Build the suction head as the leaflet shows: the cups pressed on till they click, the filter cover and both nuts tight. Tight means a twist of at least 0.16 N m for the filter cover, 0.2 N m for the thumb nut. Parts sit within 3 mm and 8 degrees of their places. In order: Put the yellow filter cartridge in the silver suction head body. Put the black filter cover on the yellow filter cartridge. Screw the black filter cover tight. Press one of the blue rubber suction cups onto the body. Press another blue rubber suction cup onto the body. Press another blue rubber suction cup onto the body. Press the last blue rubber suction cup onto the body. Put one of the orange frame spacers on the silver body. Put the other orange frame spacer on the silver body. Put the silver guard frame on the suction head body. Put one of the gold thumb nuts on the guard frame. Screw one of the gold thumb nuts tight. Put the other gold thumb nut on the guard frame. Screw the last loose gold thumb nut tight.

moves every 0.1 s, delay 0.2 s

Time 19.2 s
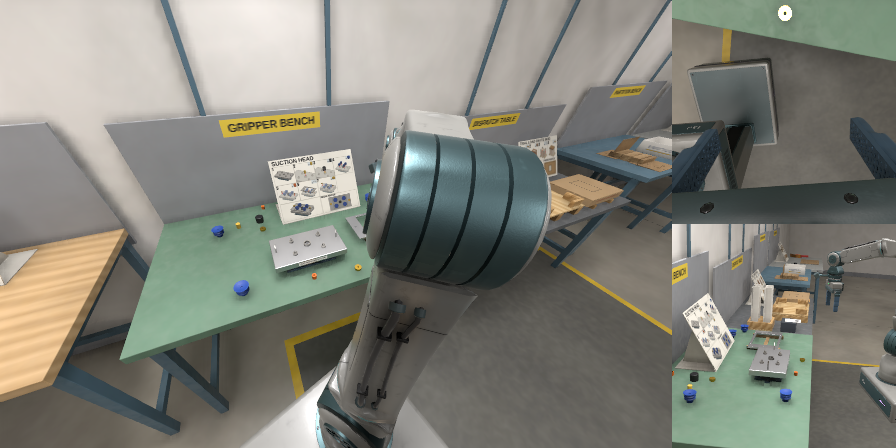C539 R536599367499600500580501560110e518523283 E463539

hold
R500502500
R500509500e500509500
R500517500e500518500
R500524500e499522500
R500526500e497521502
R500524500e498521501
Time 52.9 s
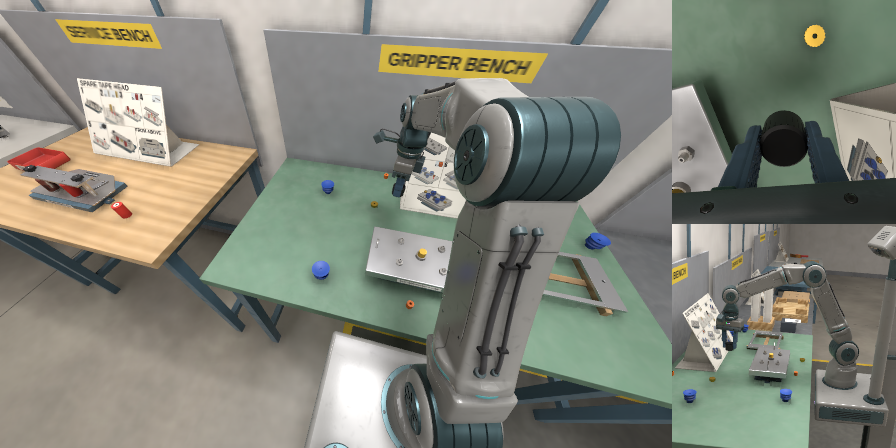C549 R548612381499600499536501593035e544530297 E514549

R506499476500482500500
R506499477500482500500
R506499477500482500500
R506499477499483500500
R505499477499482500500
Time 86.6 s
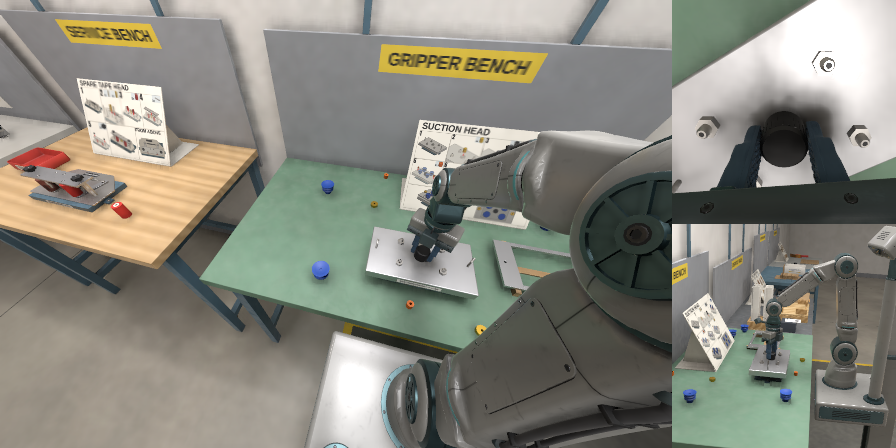C549 R558628334499600501574501433036e546519263 E514549

R500500500500529500500
R500500500500519500500
hold
hold
hold
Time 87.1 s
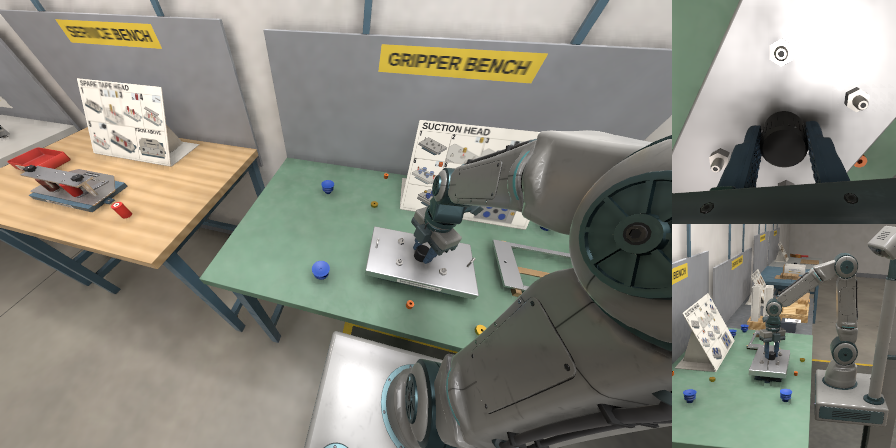C549 R558628334500600501536501407036e546520263 E514549

hold
R500500500500502500500
R500501500500513500500
R499501500500524500500
R499500500500530500500
R499500500500531500500
R499500500500532500500
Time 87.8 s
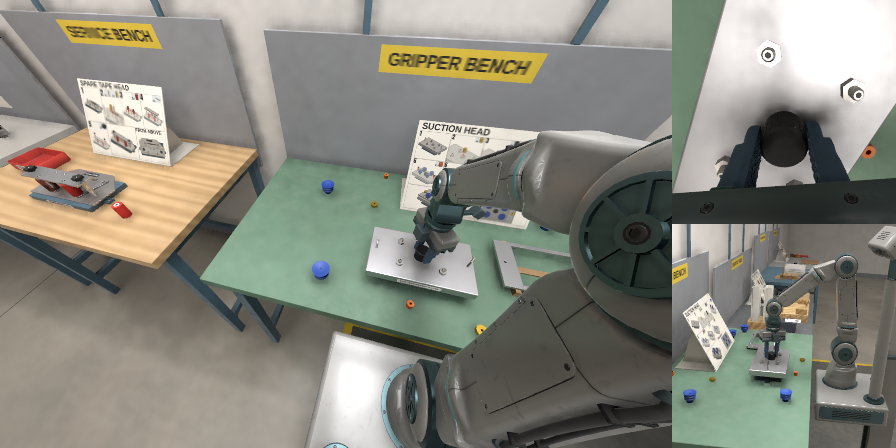C549 R558628334500600501519501402036e546520263 E514549

R499500500500532500500
R499500500500531500500
R499500500500531500500
R499500500500532500500
R499500500500532500500
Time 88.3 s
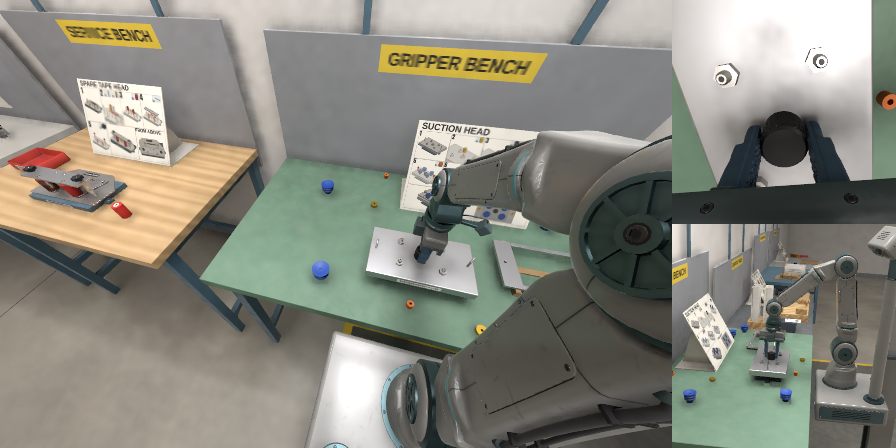C549 R558628334501600501467501405036e546520263 E514549

R499501500500531500500
R499501500500531500500
R499501500500532500500
R500501500500532500500
R500501500500531500500
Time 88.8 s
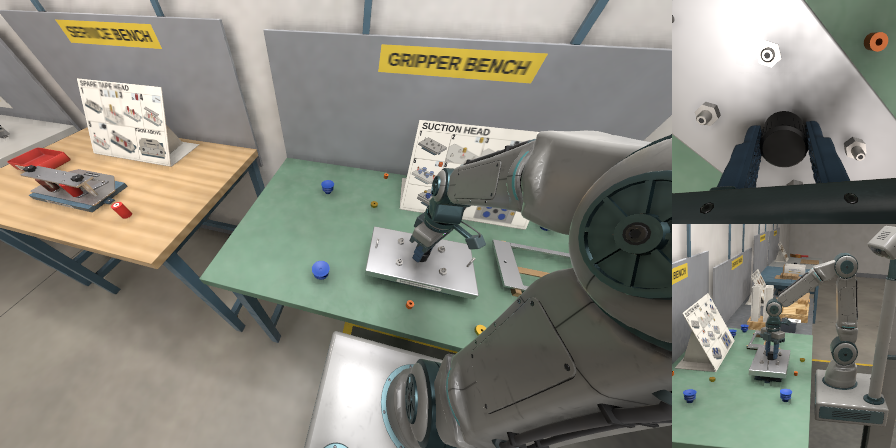C549 R558628334501600500418501443036e546520263 E514549

R500501500500529500500
R500501500500519500500
hold
hold
hold
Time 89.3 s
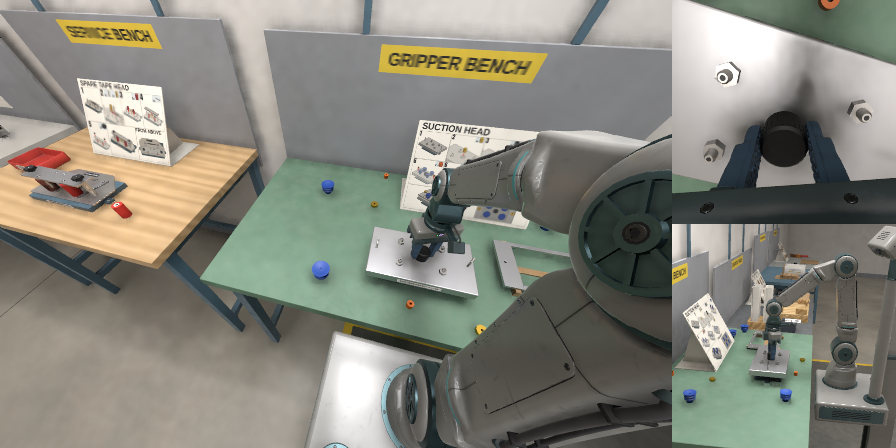C549 R558628334501600499401501490036e546520263 E514549

hold
R500500500500500500514
R500500500500500500512
hold
hold
R500500500500496500500
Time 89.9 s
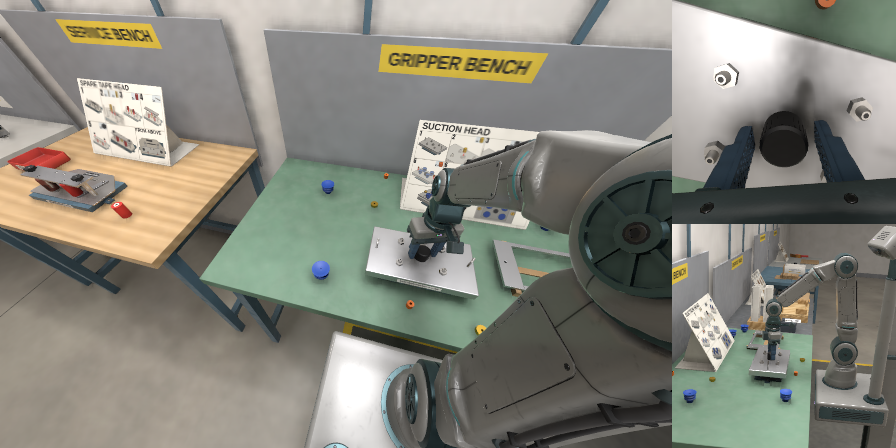C549 R558628334501600499400501491050e546520263 E514549

R500500500500478500500
R500500500500458500500
R500500500500447500500
R500500500500445501500
R500500500500446501500
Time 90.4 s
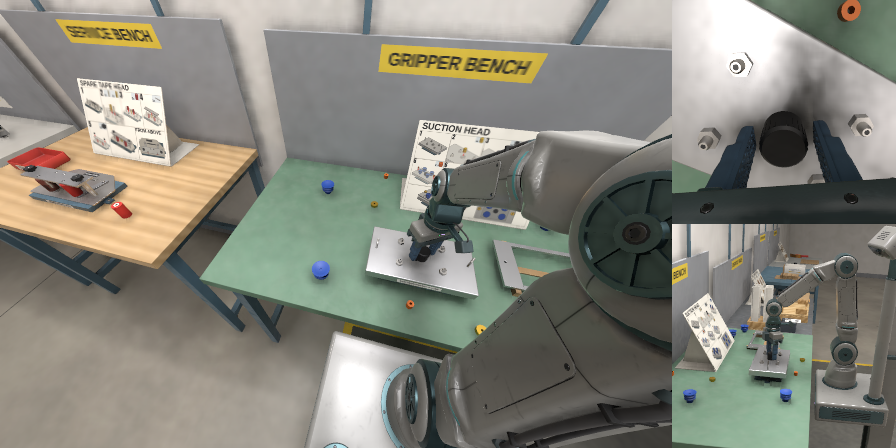C549 R558628334501600500408501460048e546520263 E514549

R500500500500446500500
R500500500500445500500
R500499501500445500500
R500500501500446500500
R500500500500446500500
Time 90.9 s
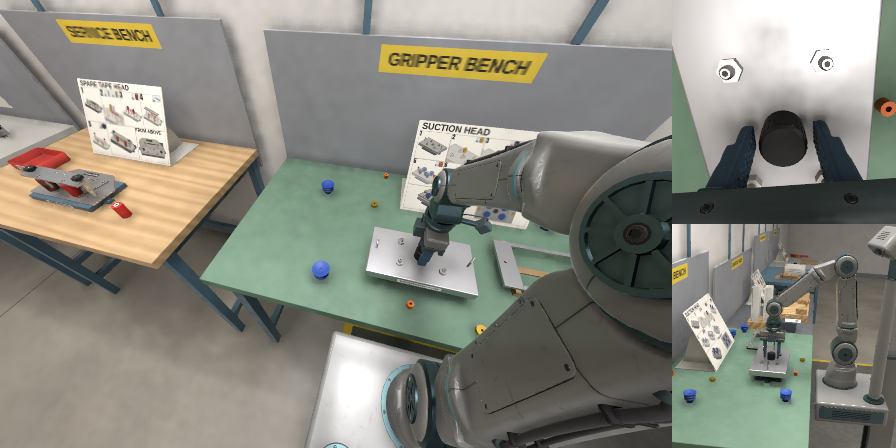C549 R558628334500600501485501401048e546520263 E514549

R500500499500445500500
R500500500500445500500
R500500500500446500500
R500500500500446500500
R500500500500446500500
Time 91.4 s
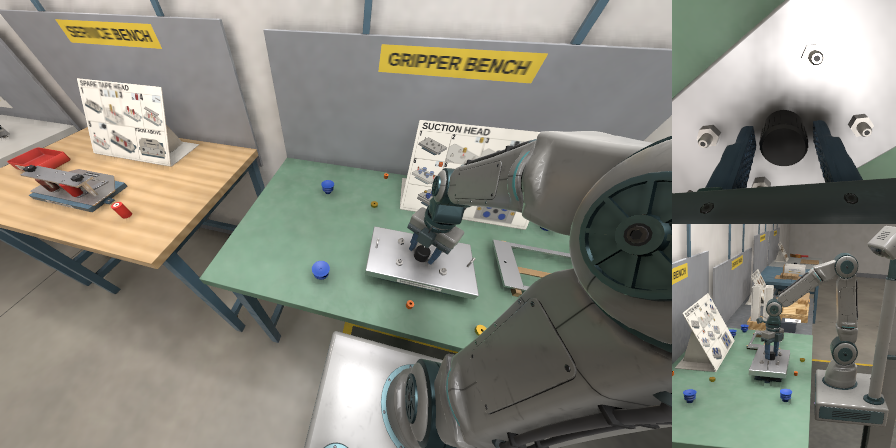C549 R558628334499600501576501435048e546519263 E514549

R500500500500445500500
R500500500500445500500
R500500500500446500500
R500500500500446500500
R501500500500445500500
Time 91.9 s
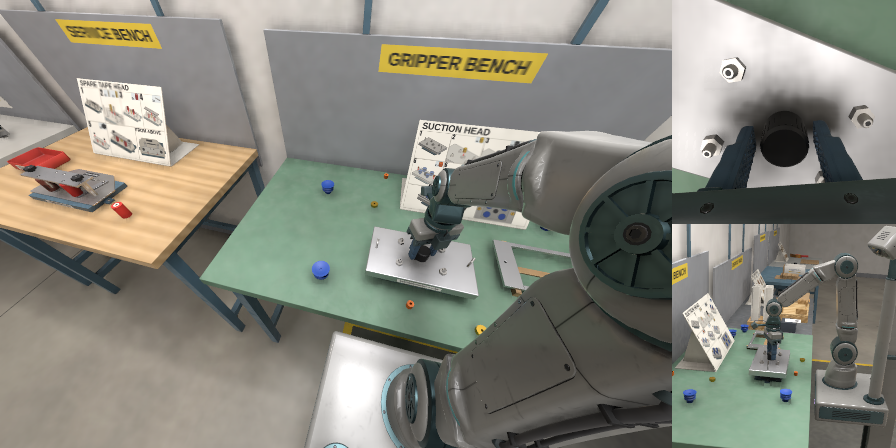C549 R558628334499600500596501529048e546520263 E514549

R501500500500445499500
R500500500500446499500
R499500500500446500500
R500500499500445500500
R501500499500445500500
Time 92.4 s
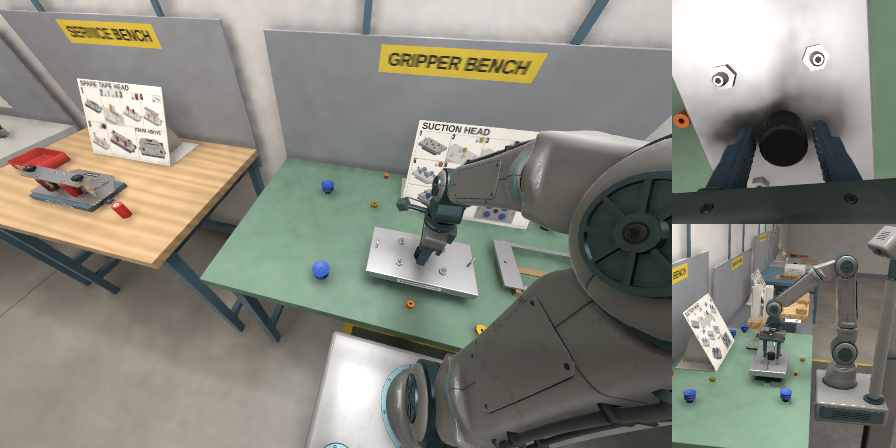C549 R558628334500600499527501596048e546520263 E514549

R500500500500446500500
R500499500500446500500
R500499500500449500500
R500500500500468500500
R500500501500488500500
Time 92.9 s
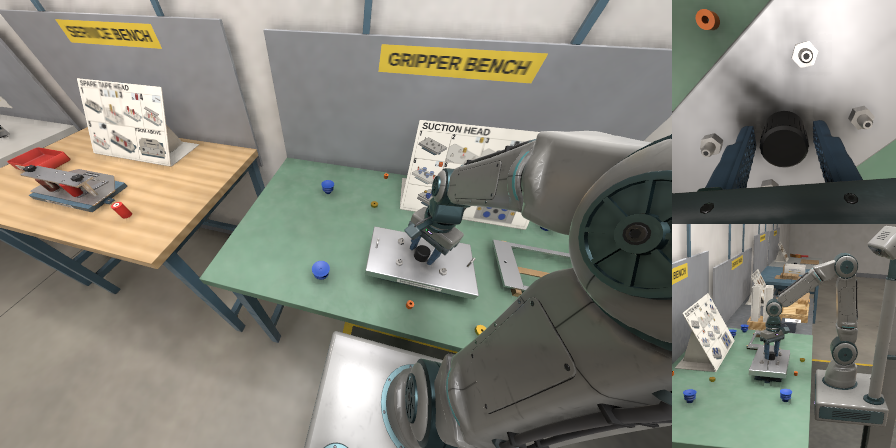C549 R558628334501600499433501574048e546519263 E514549

hold
hold
R500500500500500500494
hold
R500500500500500500494
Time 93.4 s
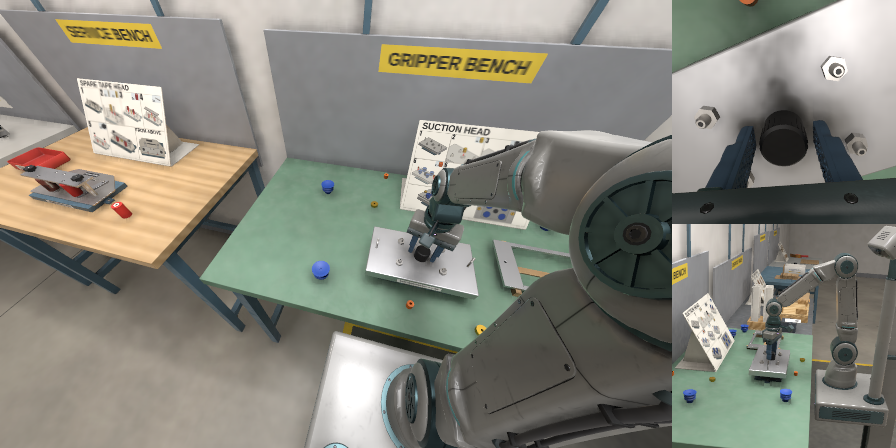C549 R558628334501600499414501551048e546520263 E514549

hold
R500500500500501500494
hold
hold
hold
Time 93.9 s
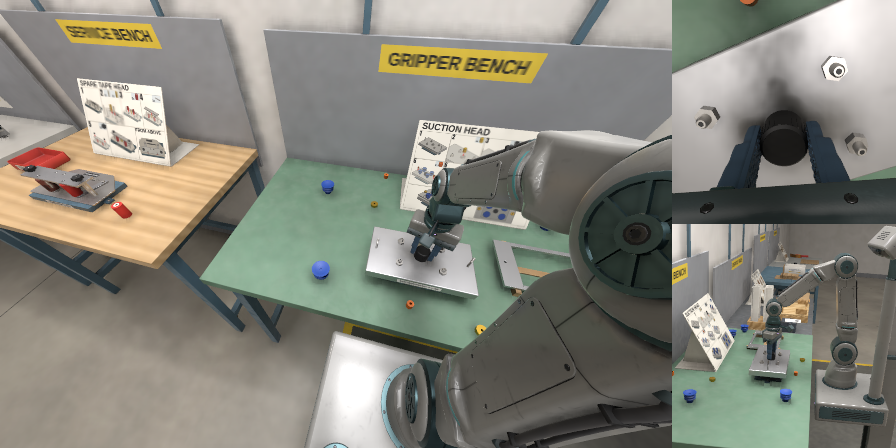C549 R558628334501600499414501552036e546520263 E514549

hold
R500501500500502500500
R500501500500512500500
R500501500500523500500
R500501500500529500500
R500501500500530500500
R500501500500530500500
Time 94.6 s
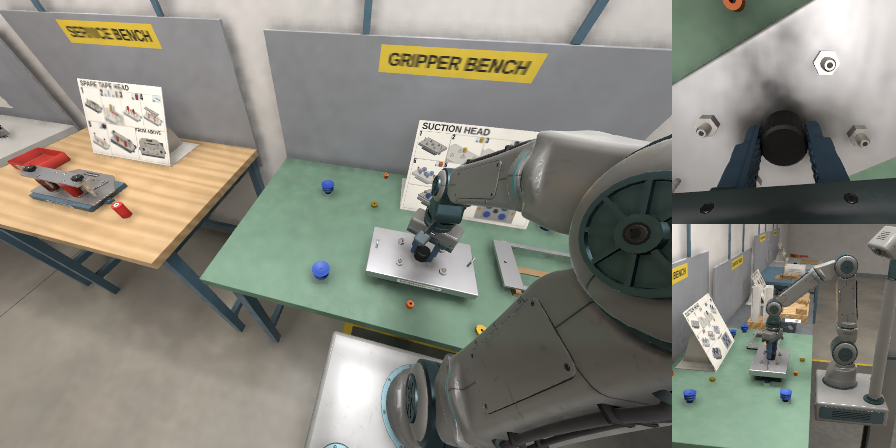C549 R558628334501600499424501565036e546520263 E514549

R500501500500530500500
R500501500500530500500
R500501500500530500500
R500501500500531500500
R500501500500531500500
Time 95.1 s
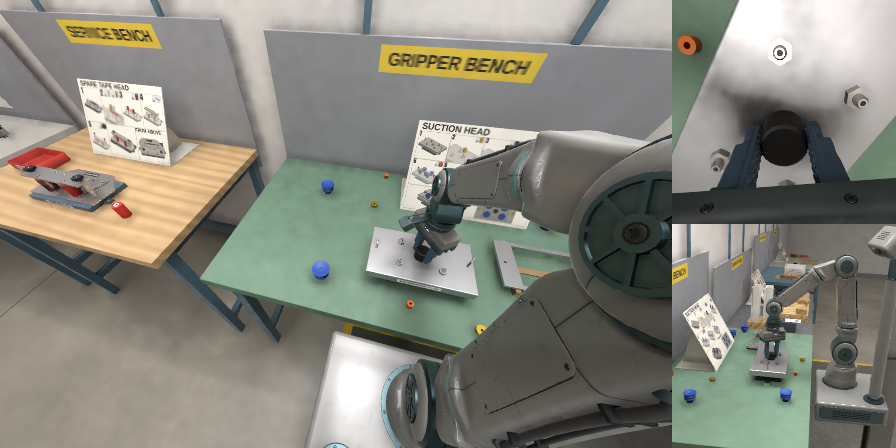C549 R558628334500600499464501593036e546520263 E514549

R500501500500530500500
R500501500500530500500
R500501500500530500500
R500501500500530500500
R500501500500530500500
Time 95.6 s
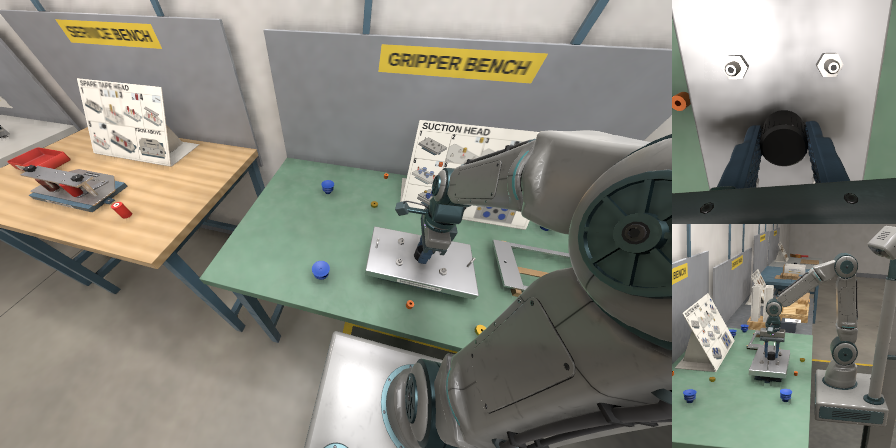C549 R558628334500600499524501597036e546520263 E514549

R500501499500530500500
R500501499500531500500
R500501499500531500500
R500501499500530500500
R500501499500529500500
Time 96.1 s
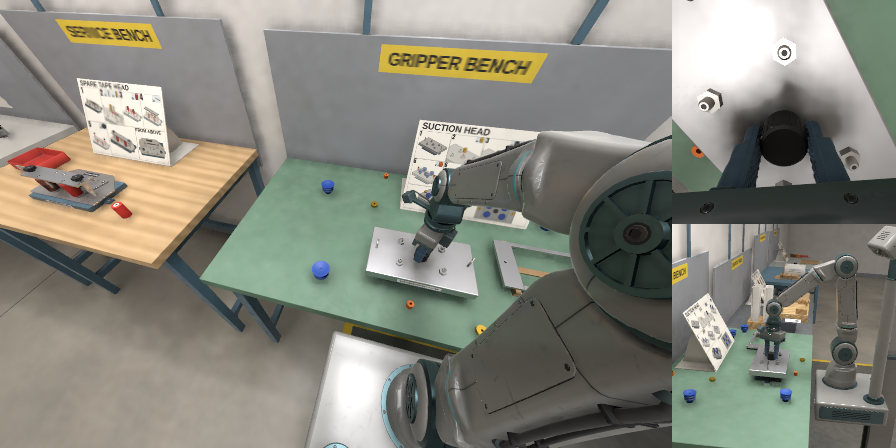C549 R558628334499600499571501570036e546520263 E514549

R500501500500519500504
hold
hold
hold
hold
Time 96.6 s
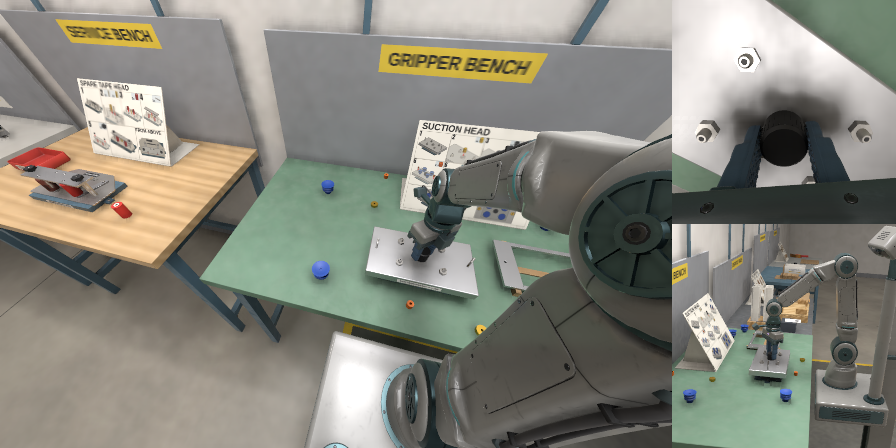C549 R558628334499600500592501540036e546520263 E514549

R500500500500508500500
R500500500500514500500
R500500500500516500500
R500500500500516500504
R500500500500516500500
R500500500500516500500
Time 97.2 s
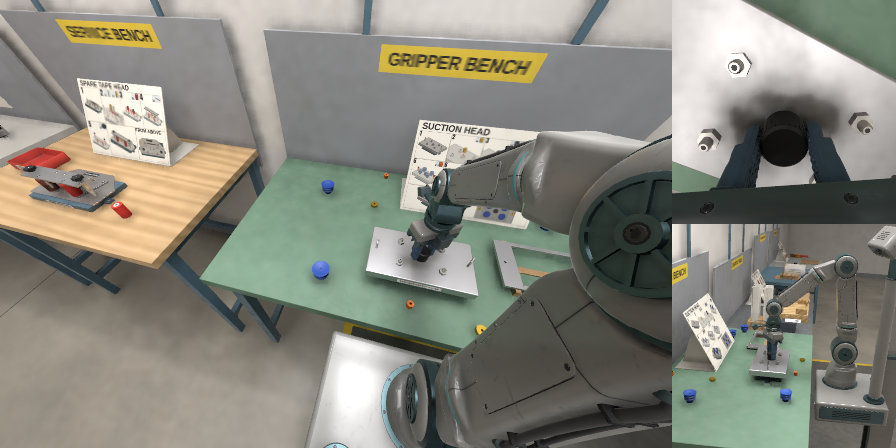C549 R558628334499600500596501529037e546520263 E514549

R500500500500516500500
R500500500500515500500
R500500500500509500500
R500500500500504500500
R500500500500502500504
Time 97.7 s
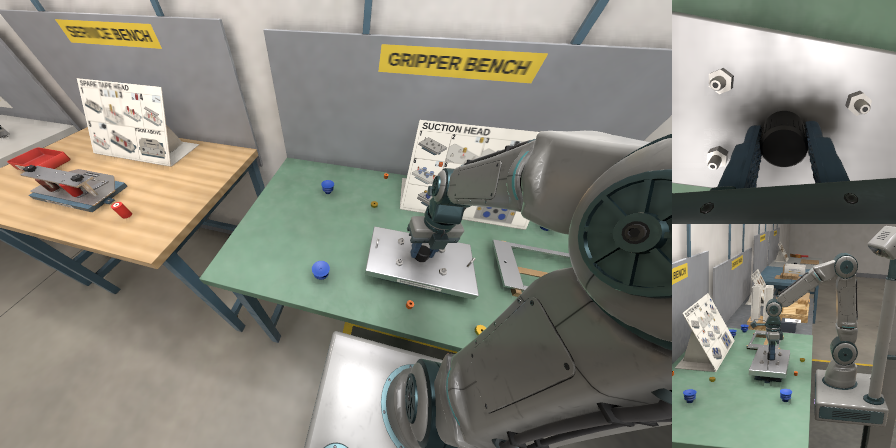C549 R558628334499600500600501498036e546520263 E514549

hold
hold
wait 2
R500500500500502500490
R500500500500504500500
R500500500500507500500
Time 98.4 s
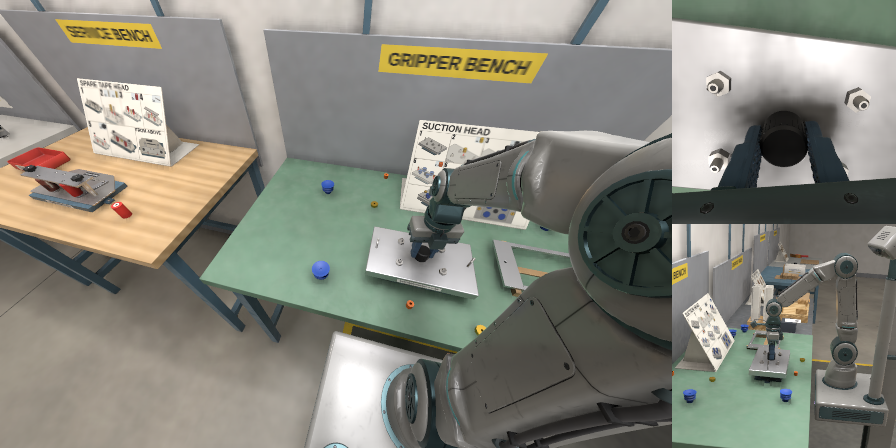C549 R558628334499600500600501496036e546520263 E514549

R500500500500509500500
R500500499500511500500
R500500499500511500500
R500500499500510500500
R500500500500509500500
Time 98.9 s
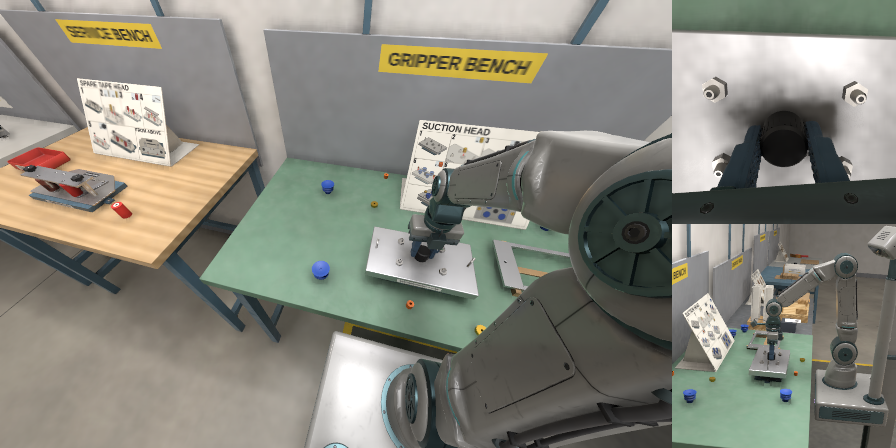C549 R558628334499600500599501485036e546520263 E514549

R500500500500507500500
hold
hold
R500500500500501500536
hold
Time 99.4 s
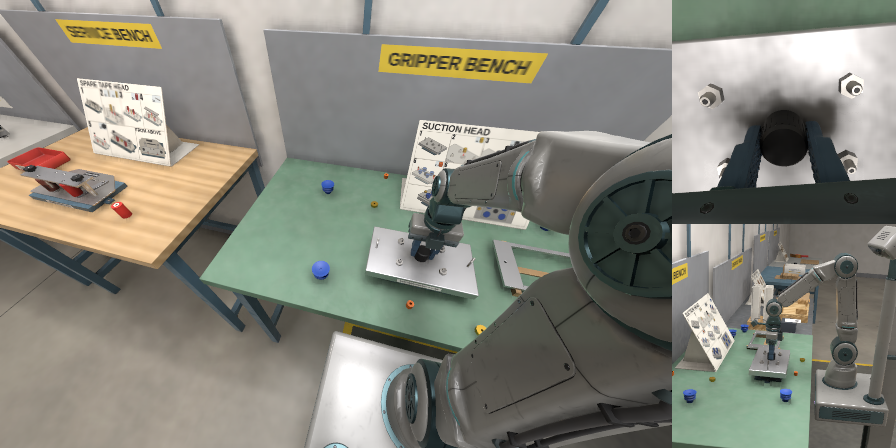C549 R558628334499600500597501476036e546520263 E514549

hold
hold
hold
hold
R500489500
R500477500
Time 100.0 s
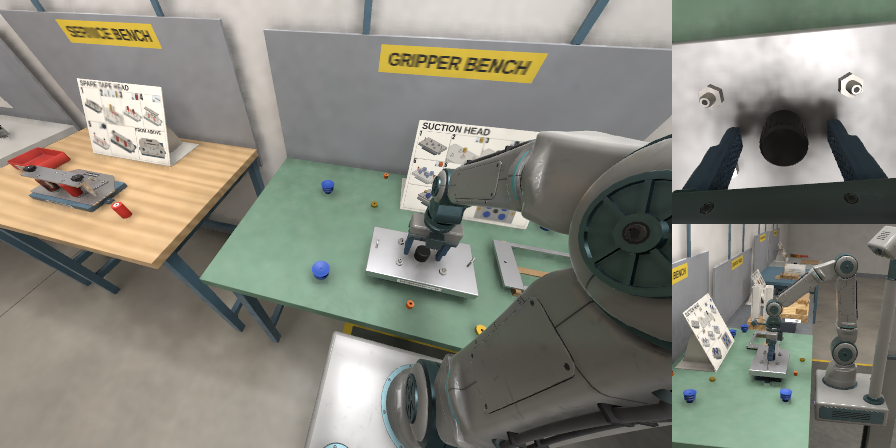C549 R558628334499600500597501475072e546520263 E514549

R497468503
R493467508
R484476520
R477488530
R474497537
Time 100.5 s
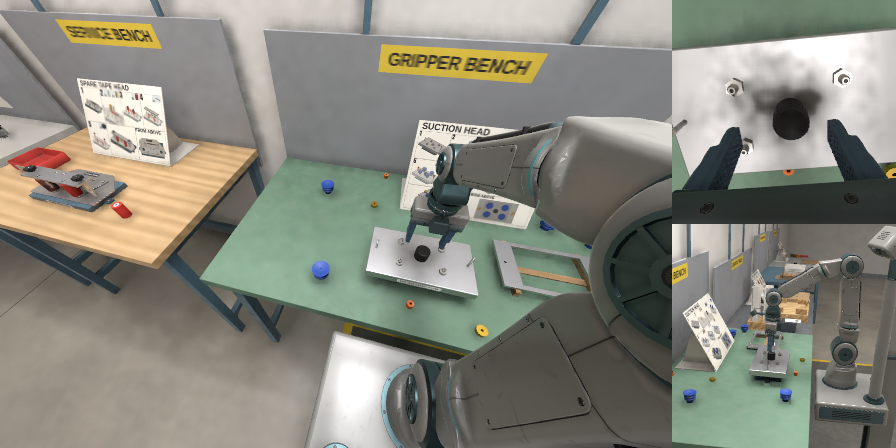C549 R556614337499600501597501475072e545519258 E514549

R473501538
R472505537
R472506536e494507535
R473507536
R472507536
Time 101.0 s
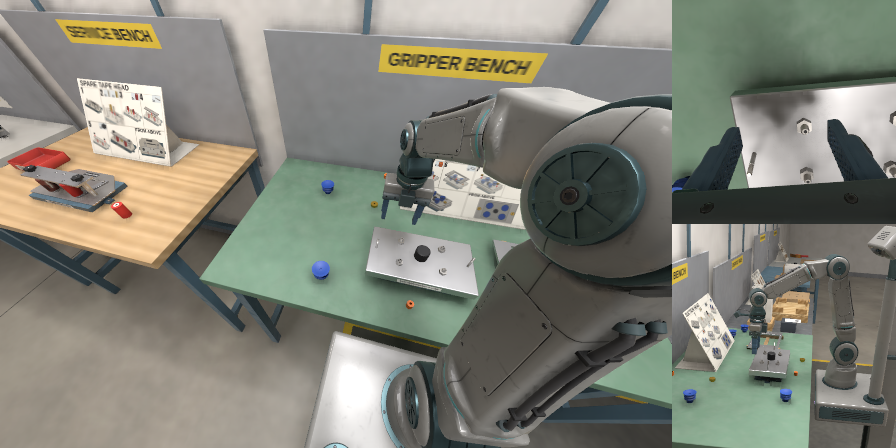C549 R542614356499600500597501475072e545521273 E514549

R474507537
R474506537
R473506536
R471506535
R471506536
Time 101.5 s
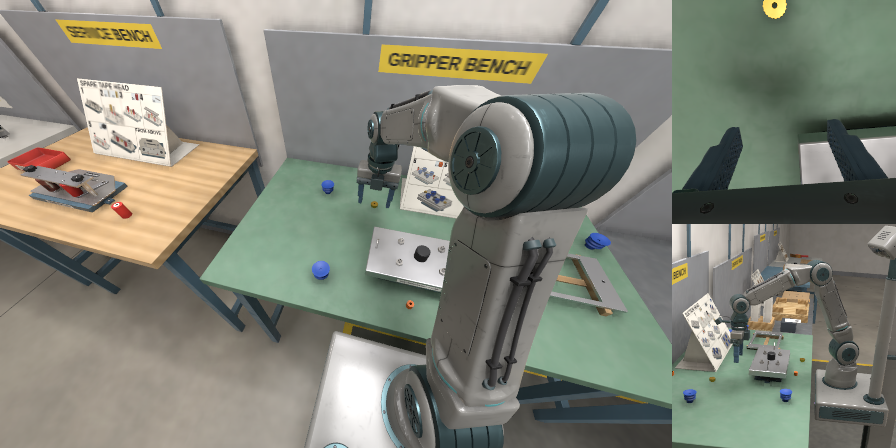C549 R528617375499600500597501475072e541528293 E514549

R472507536
R473507536
R473507536
R472507537
R472507537
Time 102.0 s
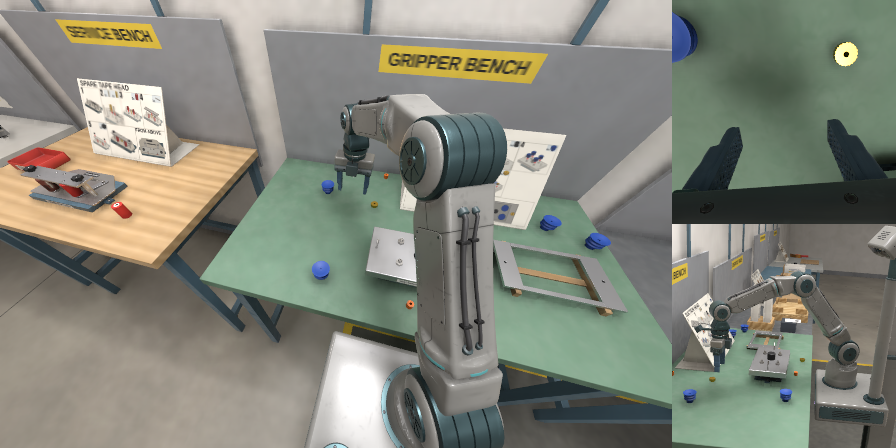C549 R514621393499600500597501475072e534539311 E514549

R472507537
R473508536
R476515534
R480521529
R487521519
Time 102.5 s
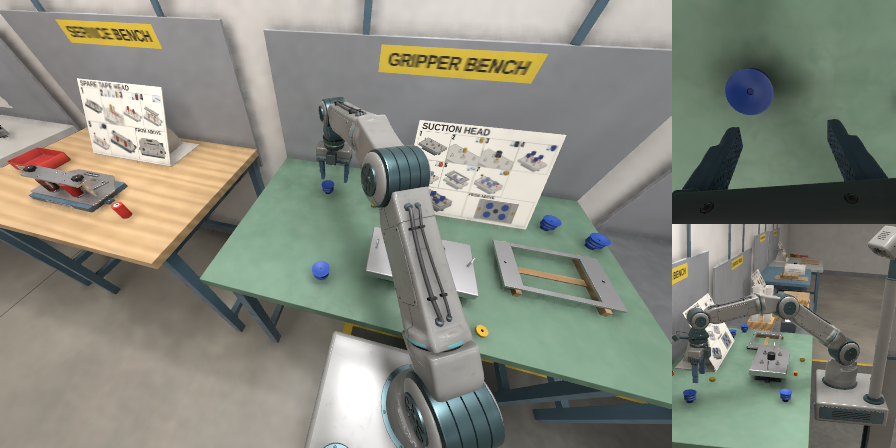C549 R498625414499600500597501475072e525560329 E514549

R493517509
R498508503
hold
hold
hold
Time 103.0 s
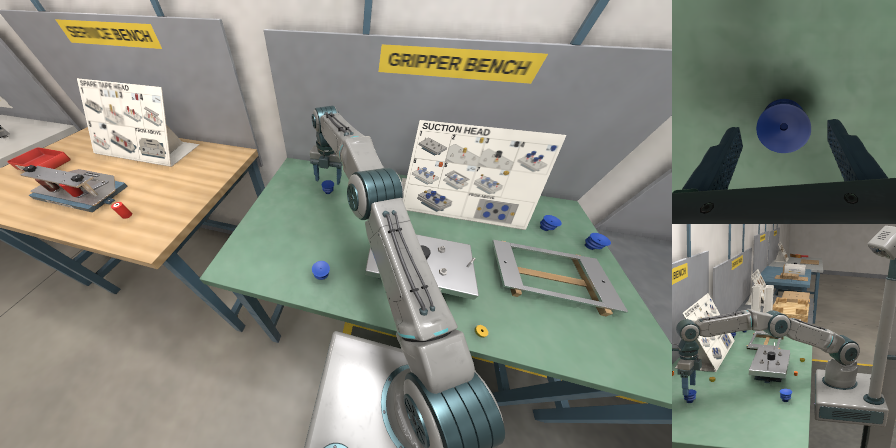C549 R493633421499600500597501475072e520577338 E514549

R500500500
R500501500
R499505498
R499509497
R499513498
R500517500
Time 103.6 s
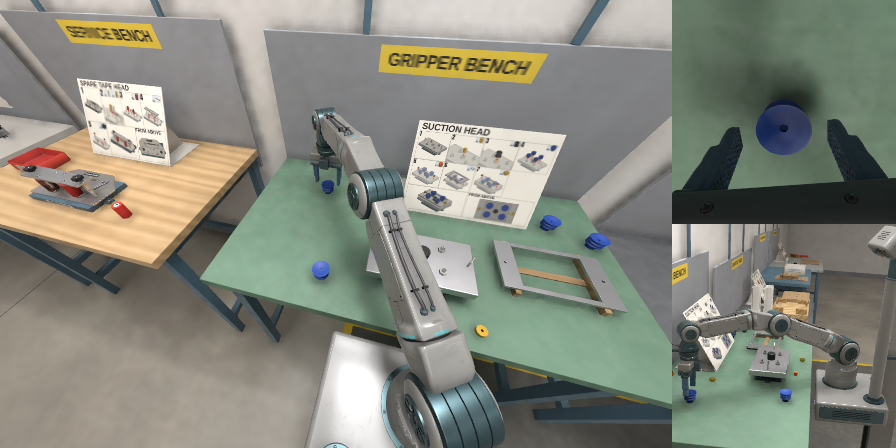C549 R493635421499600500597501475072e520576337 E514549

R500515500
R500509500
R499503500
R500502500
hold
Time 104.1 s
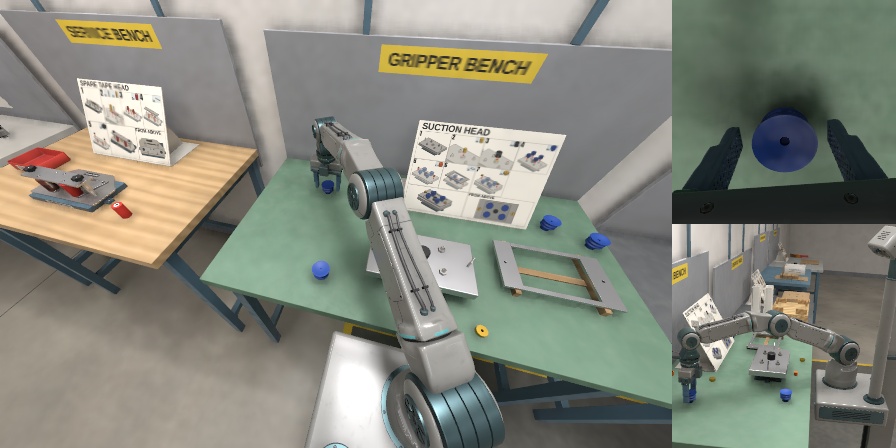C549 R492641421499600500597501475072e520576338 E514549

hold
R500499500500500500460
R500499500500500500460
R500500500500500500460
R500500500500500500490
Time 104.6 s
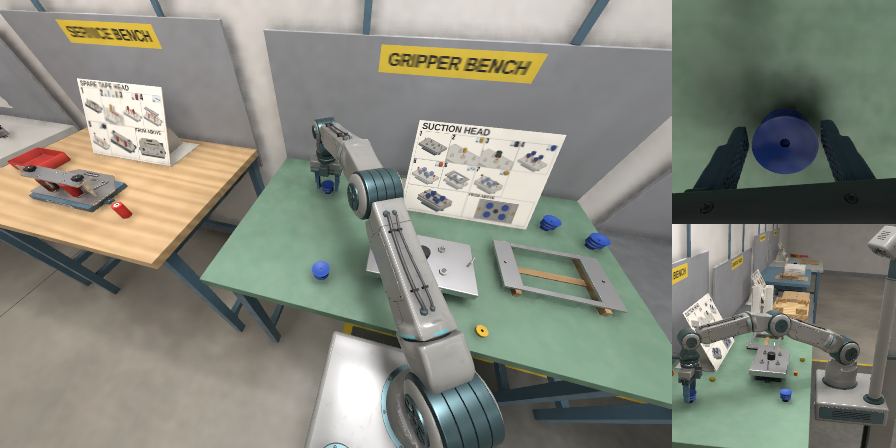C549 R492641421499600500597501475048e520577338 E514549

R500500499500500500490
R500500499500500500490
hold
hold
hold
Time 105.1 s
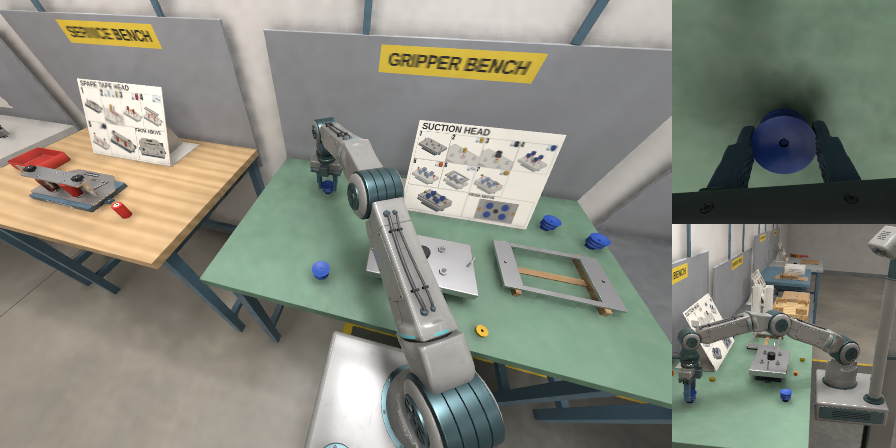C549 R492641421499600500597501475047e520576337 E514549

hold
R501489499
R502477498
R503465496
R504461494
R510465487
R517475478
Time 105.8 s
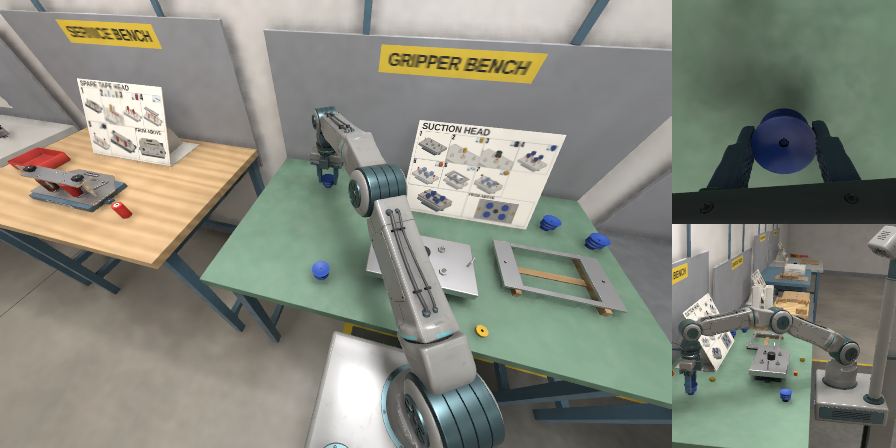C549 R493633420499600500597501475047e520573336 E514549

R523482471
R525485468
R526487466
R526488465
R526489464
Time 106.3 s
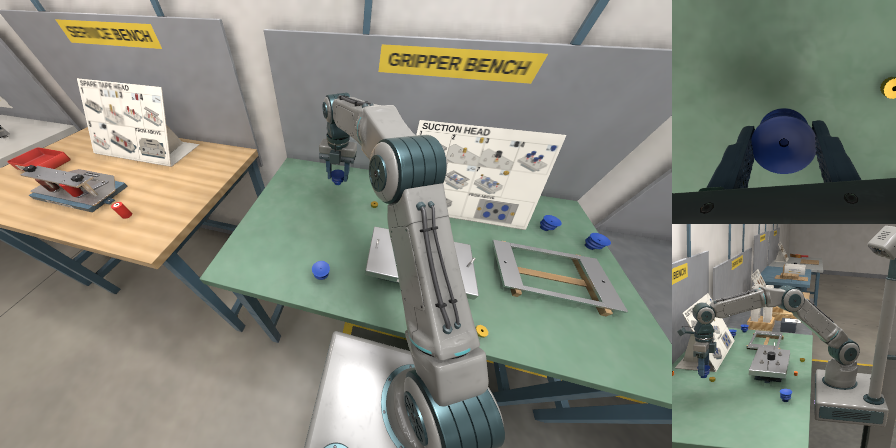C549 R502620408499600501597501475047e527553324 E514549

R526490464
R527490464
R527489465
R526488465
R526489466
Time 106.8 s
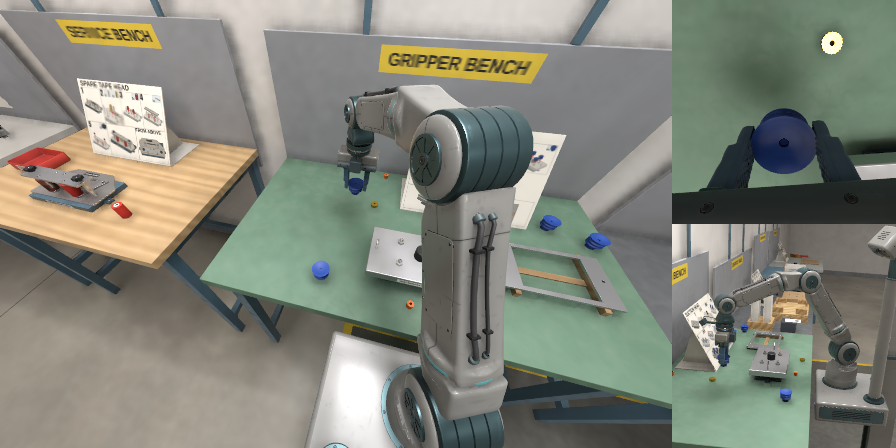C549 R517614387499600501597501475047e536535306 E514549

R526491465
R525493465
R525496464
R526498464
R526500464
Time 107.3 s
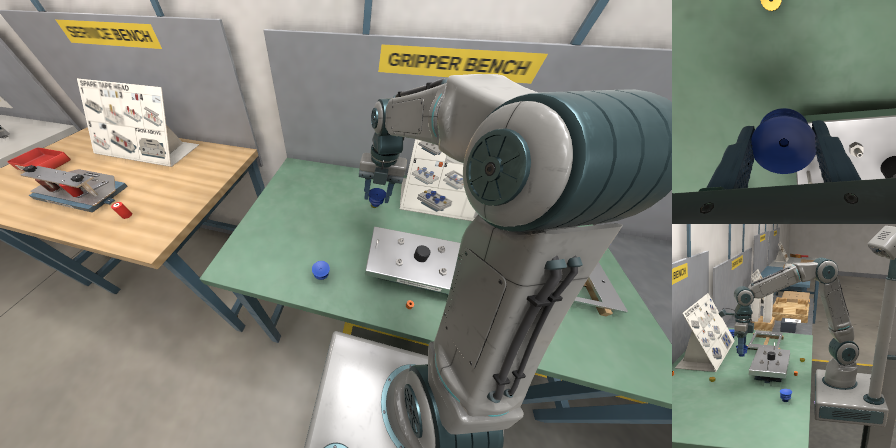C549 R531609368499600501597501475047e541525287 E514549

R525501466
R524507468
R521514472
R514516481
R507514491
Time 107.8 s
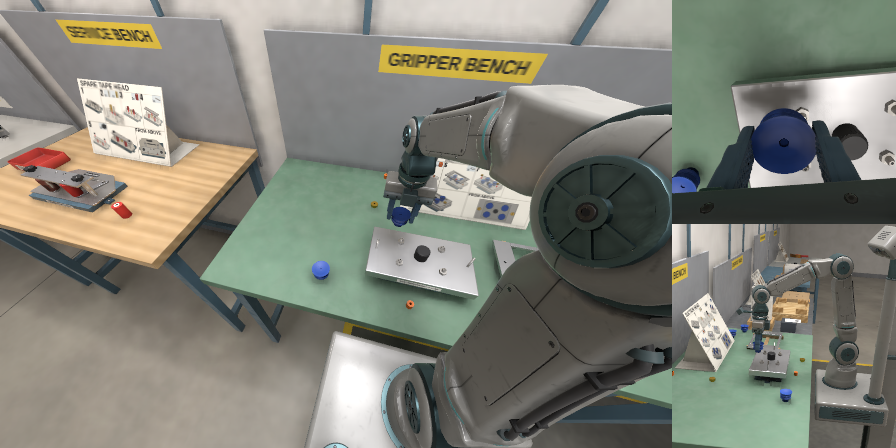C549 R544611350499600501597501475047e544520269 E514549

R502511498
R501507500
R500503501
R500502501
R500501500
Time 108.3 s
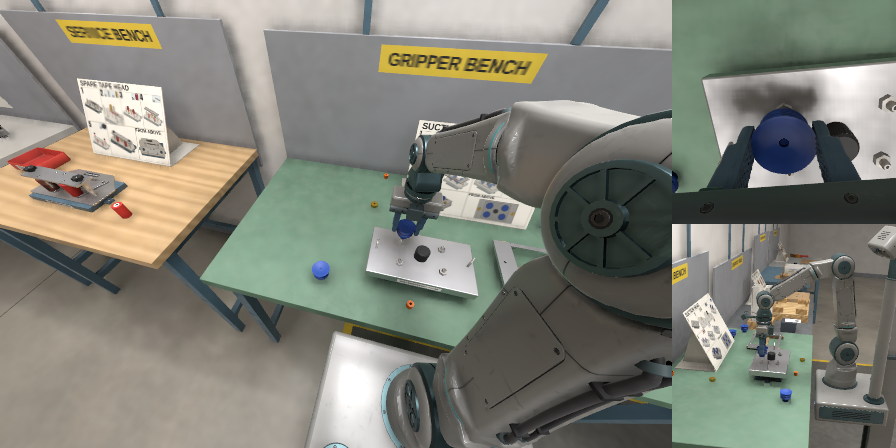C549 R547617346499600500597501475047e545520268 E514549

hold
hold
hold
R500502500
R500505500
R500507500
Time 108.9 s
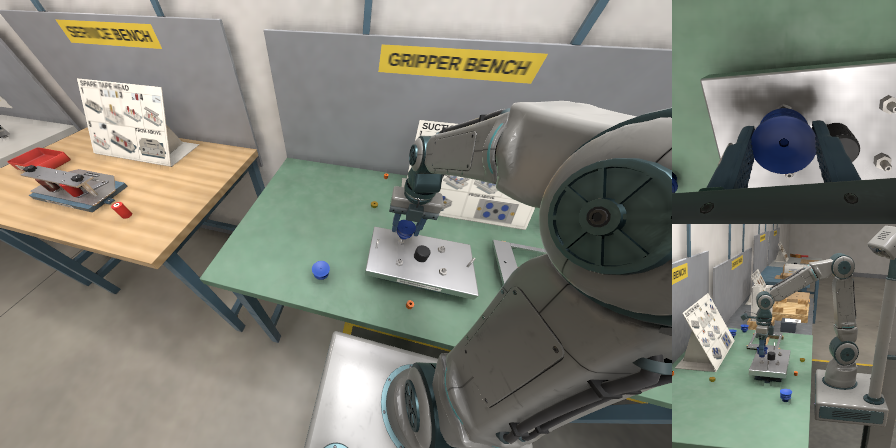C549 R547618346499600500597501475047e545520268 E514549

R500506500
R500504500
R500503500
R500503500
R500504500
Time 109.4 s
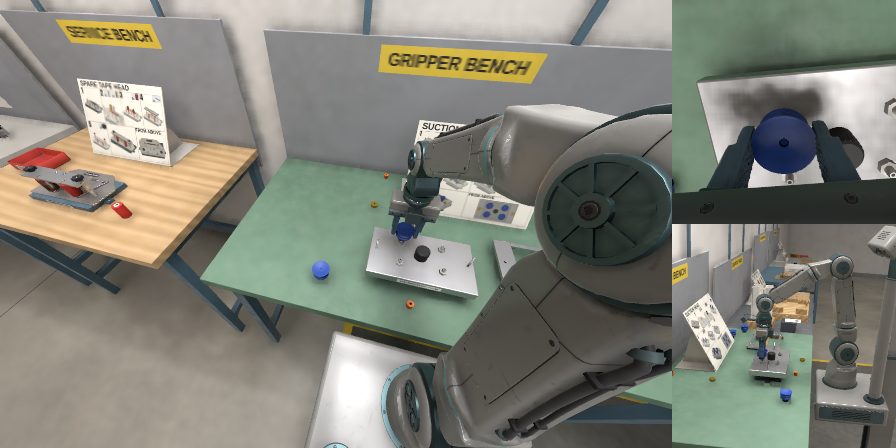C549 R547620346499600500597501475047e545520269 E514549

R500504500
R500504500
R500503500
R500503500
R500503500
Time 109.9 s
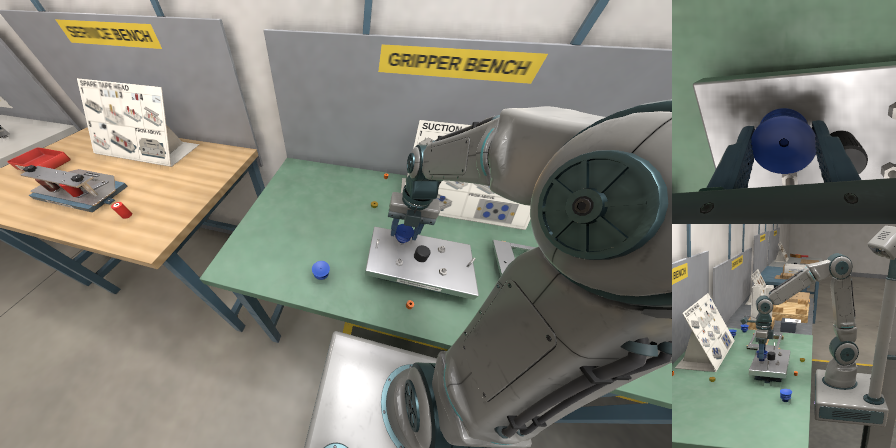C549 R547622346499600500597501475047e545521270 E514549

R499503500
R499504500
hold
R500504501
hold
